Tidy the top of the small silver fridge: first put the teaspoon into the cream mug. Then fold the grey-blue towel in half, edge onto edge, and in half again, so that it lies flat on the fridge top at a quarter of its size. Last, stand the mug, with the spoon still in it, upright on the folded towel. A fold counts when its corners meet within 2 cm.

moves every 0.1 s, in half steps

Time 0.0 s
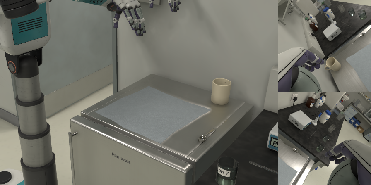C526 R493590551500600500580500440093t515490622i521603619m504605623r487605619l472601598e416556507 L527594643500600500420500560093t515510622i521397619m504395623r487394619l472398598e471600707

hold
Lm500501500
Li498500500m500515501r500508502l500502501
Li496500500m500539494r500536501l501519507
Li495500500m501557477r501558485l504543503
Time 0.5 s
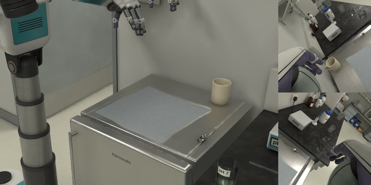C526 R493590551500600500580500440093t515490622i521603619m504605623r487605619l472601598e416556507 L527594643500600500420500560085t515510622i518397619m504424621r487419622l472411604e471600707

Lm502549466r503559464l509559481
Lm502528471r504536463l509547467
Lr503514474
Lm501503494l503506489
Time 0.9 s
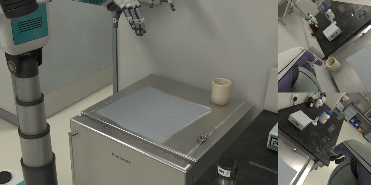C526 R493590551500600500580500440093t515490622i521603619m504605623r487605619l472601598e416556507 L527594643500600500420500560065t515510622i516397619m506463589r491467584l481466576e471600707

Lr500501494l502501494
R491508495t500504500i500497501m500496500r500496500l500498501 Lt500496500i500503501m500500499
R482524488t500507500i500494502m500493500r500493500l500495503 L501502497t500492500i499506502
R469542476t500510500i500491503m500490500r500490500l500493504 L500502496t500490500i499509502
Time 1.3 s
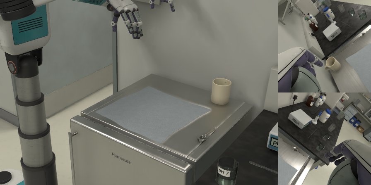C526 R491593549500600500580500440089t515496622i521599620m504600623r488600620l472598600e415558505 L527595643500600500420500560057t515504622i515401620m506464587r491468579l482467570e471600707

R456558466t500510500i500490503m500489500r500490500l500493503 Lt500490499i499510502
R448568463t500511500i500490502m500489500r500490500l501493503 Lt500491496i500509498
R446572462t500511500i500490501m500489500r500490500l501493503 Lt500489489i500509493
R446574462t500509500i500490501m500494500r500490500l500494502 Lt500490487i500509488
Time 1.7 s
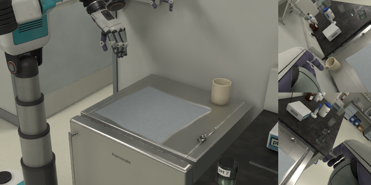C526 R479609541500600500580500440062t515509622i521586623m504586623r488586620l472589604e405566496 L527595643500600500420500560036t515490615i515414617m506464587r491468579l482467570e471600707

R446574462t500507500i500495500m500495500r500496500l500497501 Lt501491489i501509486
R446574462t500499500i500499500m500499500r500497500l500496501 Lt501491493i502509491
R446574462t501508499i500494500m500495499l500496501 Lt501491496i502510496
R445572460t500497500i500499500m500498500l500501500 Lt501490497i501510499
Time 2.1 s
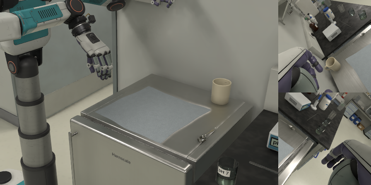C526 R468625532500600500580500440050t516515622i521580623m504581623r488582620l472584606e391575489 L527595643500600500420500560018t517478605i517427606m506464587r491468579l482467570e471600707

R445572460t500499500l501500500 Lt501494499i501505500
R446572462t500503500i500499500m500499500l500499500 Lt501497499i501505499
R448570463t501516497i500492499m500495499 Lt500499500
R457560468t500501500i500501500m500499500l499500500 Lt500499500i500503500
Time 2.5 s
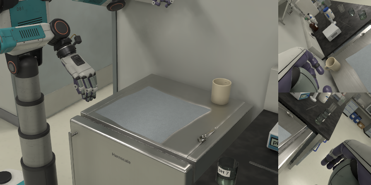C526 R456640524500600500580500440040t516522621i521576623m504578622r488582620l472583606e376583484 L527595643500600500420500560010t517474604i518433605m506464587r491468579l482467570e471600707

R467546477t499495500m500502500l501497501 Lt500497500
R479528487t499492501i500505500 Lt500499499i500502499r500501499
R491510495l500499500 Lt500496498i501506497m500501497r500501496l501501498
R494500502l500502500 Lt500501500i500501500m499500500r500500499l500500501
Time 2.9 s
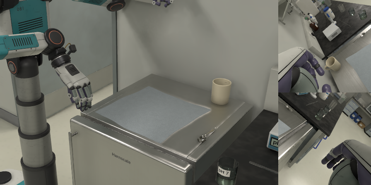C526 R453646522500600500580500440052t515514622i521581623m504581623r488582620l473581606e370585483 L527595643500600500420500560005t517470603i518437603m506464585r491469577l482468569e470600707

Lt500500501i499498501m500500501l500500501
Rl500501500 Lr500500501
L502500495
Li500499500
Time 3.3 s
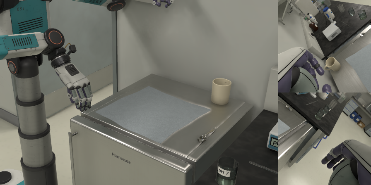C526 R453646521500600500580500439052t515514622i521581623m504581623r488582620l472583606e369585483 L527595642500600500420500561007t517471604i518434605m506464587r491469578l481468570e470600707

L500504500
L507518497499496503500e501514493
R503500501 L516538491498492505500e502530484
L521554483496490506500e501544476
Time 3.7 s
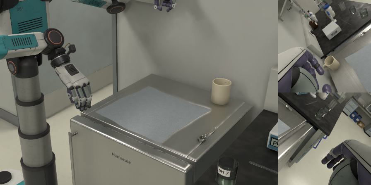C526 R453646522500600500580500440052t515514622i521581623m504581623r488582620l472583606e369585484 L529601641497600499418498557007t517471604i518433605m506464587r491469578l481468570e471603706

L523570471495488509500e503552466
R500498500 L525586455495488509500e505560455
R500500500 L524596436497490508500e506566441
L516600418499492507500e508568430
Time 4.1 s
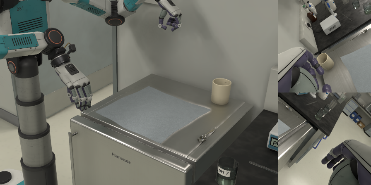C526 R453645522500600500580500440052t515514622i521581623m504581623r488582620l472583606e369585484 L534620630490599496414494551007t517471604i518433605m506464587r491469578l481468570e472615696

L509598399500494506500e509566421
L499594382502498504500e509560410
L489582366502502499500e508554404
L479568359502506495500e508546402
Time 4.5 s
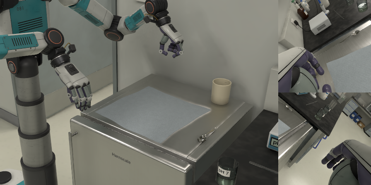C526 R453646522500600500580500440052t515514622i521581623m504581623r488582620l472583606e369585484 L533640603488599497414491550007t517471604i518433605m506464587r491469578l481468570e474628677

L471550359501508493500
R500498500 L466534363501510491500
L464520374502510488500
L465510393502510488500
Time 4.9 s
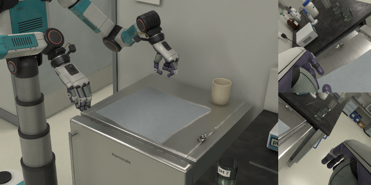C526 R453645522500600500580500440052t515514622i521581623m504581623r488582620l472583606e369585484 L526646574495600500417496556007t517471604i518433605m506464587r491469578l481468570e476634656

L468504416500508489500
L477502443499506492500
L487500469
L495498489499502498500
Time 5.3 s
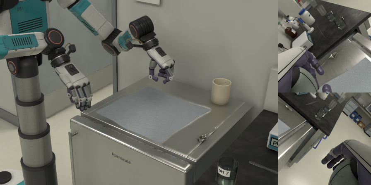C526 R453646522500600500580500440052t515514622i521581623m504581623r488582620l472583606e370585483 L522647563499600500420499559007t517471604i518433605m506464587r491469578l481468570e475635647

L497498499
hold
hold
R500500500
